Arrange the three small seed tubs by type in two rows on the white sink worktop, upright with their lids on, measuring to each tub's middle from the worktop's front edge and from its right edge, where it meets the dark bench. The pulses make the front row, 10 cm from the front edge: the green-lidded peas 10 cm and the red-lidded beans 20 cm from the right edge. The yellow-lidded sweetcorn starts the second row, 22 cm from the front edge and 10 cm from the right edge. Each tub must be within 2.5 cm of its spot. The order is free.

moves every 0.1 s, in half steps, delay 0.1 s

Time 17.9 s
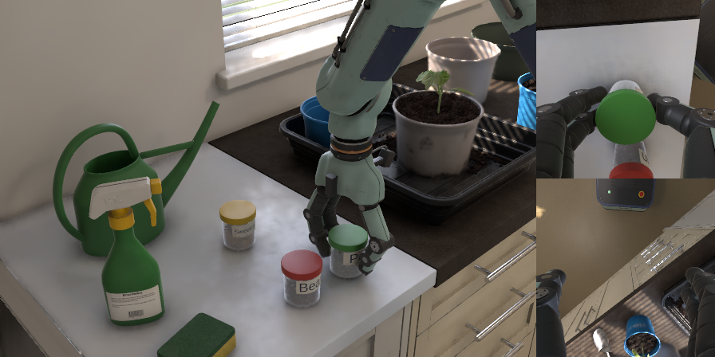C530 R664585481500600500400500508152t500408677i515590678m485590678e720515407 L528654457500600501565500424052t500540676i515466678m485465678e556521397

Lt500511500i500488500m500488500
Lt500511500i500489500m500489500
Lt500511500i500489500m500489500
Lt500511500i500489500m500489500
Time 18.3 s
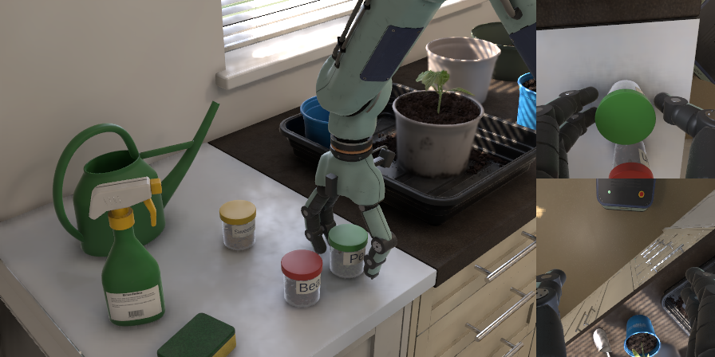C530 R664585481500600500400500508152t500408677i515590678m485590678e720515407 L528654457500600501565500424079t500553677i515452678m485451678e556521397

L503496501t500510500i500490500m500490500
L503490501t500505500
L504476500t500501500
L504462500
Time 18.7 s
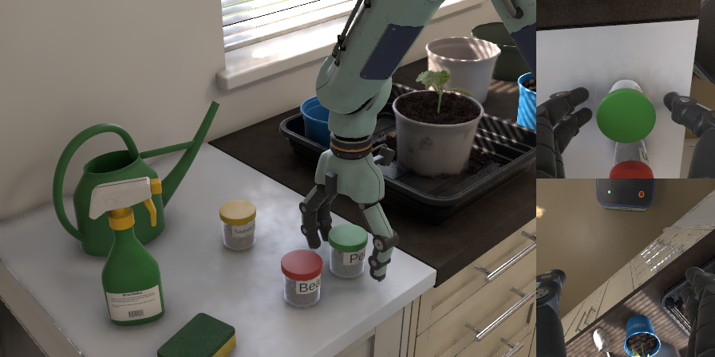C530 R664585481500600500400500508152t500408677i515590678m485590678e720515407 L528653457500600501565500424100t500563677i515441678m485440679e557520396

L504446500
L500434500
L480432510
L452440521
